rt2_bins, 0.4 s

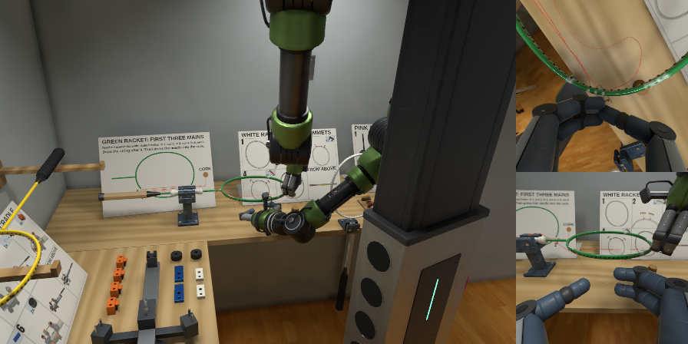R 414 97 911, 92 -30 -24, -28 -95 10, 29, tips 0 -23 130, 12 22 131, -12 22 131. L 467 -67 898, -7 16 -98, 52 -84 -18, 0, tips 0 5 129, 12 -5 131, -12 -5 130. Base. Camera -555 660 1561, 79 -45 -42, -49 -87 3

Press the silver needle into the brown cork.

0 128 128 128 128 128 128 196 128 128 128 128 128 128 128 128 128 125 126 127 128 128 128 255 128 128 128 128 128 128 128 128 128 128 128 128
